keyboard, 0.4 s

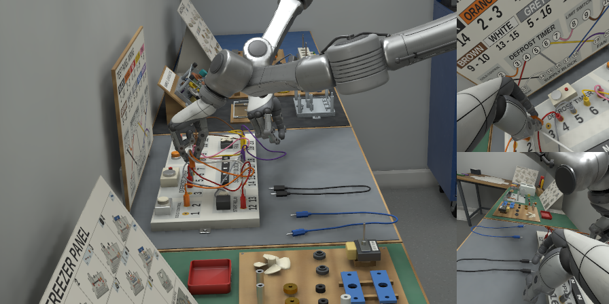R 94 622 1769, 34 93 -14, -37 0 -93, 12, tips 16 30 123, 18 71 124, 7 47 80, -11 43 71. L -120 617 1676, 3 100 3, 100 -3 2, 0, tips 17 -39 134, 18 -61 136, 7 -49 67, -11 -46 60. Base. Camera 734, -2 34 94, 100 5 0

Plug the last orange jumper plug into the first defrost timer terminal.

R> d1 f14 s8 i2 q10 j6 x1 L> a9 f29 s3 k1 e2 j1
